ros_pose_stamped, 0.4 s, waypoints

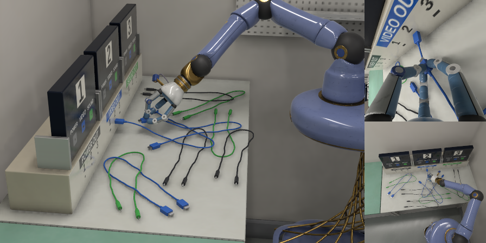R 705 142 851, 65 44 -62, -52 -34 -78, 10, tips 0 -6 142, 16 3 146, -16 4 146. Base. Camera 327 1836 1645, 14 -90 -42, -99 -16 1
pose: {position: {x: 0.7055, y: 0.1421, z: 0.8514}, orientation: {x: -0.794, y: 0.426, z: -0.202, w: 0.384}}
gripper: {position: 0.0095}
thumb: {thumb_x: 0.0000, thumb_y: -0.0057, thumb_z: 0.1423}
index: {index_x: 0.0159, index_y: 0.0033, index_z: 0.1464}
middle: {middle_x: -0.0159, middle_y: 0.0042, middle_z: 0.1461}
base: {forward: 0.0000, left: 0.0000, turn_left: 0.000}

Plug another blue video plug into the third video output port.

pose: {position: {x: 0.7348, y: 0.0987, z: 0.8530}, orientation: {x: -0.733, y: 0.534, z: -0.244, w: 0.342}}
gripper: {position: 0.0001}
thumb: {thumb_x: 0.0000, thumb_y: -0.0029, thumb_z: 0.1408}
index: {index_x: -0.0031, index_y: 0.0001, index_z: 0.1374}
middle: {middle_x: 0.0022, middle_y: -0.0005, middle_z: 0.1375}
